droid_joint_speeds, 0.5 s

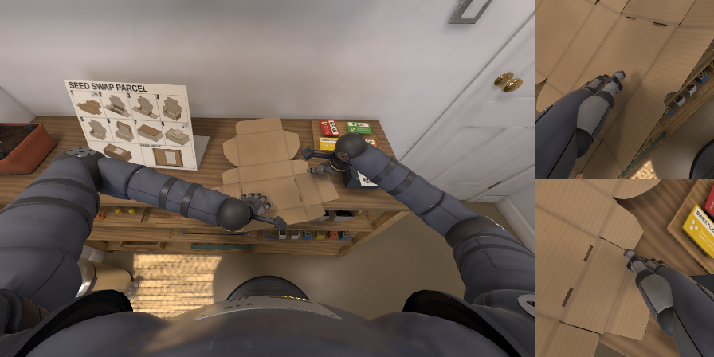R joints 39 41 -50 108 47 -93 50, 459 -190 857, -43 1 -90, 90 -2 -43, 28, tips 55 104 74, 26 140 101, 4 153 102, -17 144 98, -40 123 85. L joints 70 29 -110 127 31 -80 96, 345 45 833, -20 5 -98, -95 23 20, 29, tips 55 -104 74, 27 -143 97, 4 -154 101, -18 -145 98, -40 -123 85. Torso joints 725. Base. Head 0 56. Camera 121 0 1425, 56 0 -83, 0 -100 0

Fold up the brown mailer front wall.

[-0.07, 0.09, 0.02, 0.13, 0.01, 0.00, 0.04, 0.72, 0.000, 0.000, 0.000, 0.000, 0.000, 0.000, -0.001, 0.002, 0.000, 0.000, 0.000, 0.000, 0.000, 0.000, 0.000, 0.00, 0.00, 0.00, 0.00, 0.00, 0.00, 0.00, 0.71, 0.000, 0.000, 0.000, 0.000, 0.000, 0.000, -0.001, -0.001, 0.000, 0.000, 0.000, 0.000, 0.000, 0.000, 0.000, 0.000, 0.000, 0.000, 0.000, 0.00, 0.00]
